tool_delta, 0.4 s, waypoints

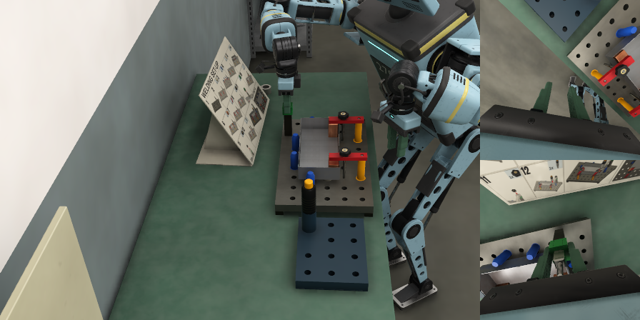R 80 1017 1681, 0 100 0, 12 0 99, 31. L 344 928 1288, 0 100 0, -39 0 92, 31. Base. Camera 1165, -4 59 81, 100 7 0

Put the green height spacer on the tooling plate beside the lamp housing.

R500500500500500500491 B500500500
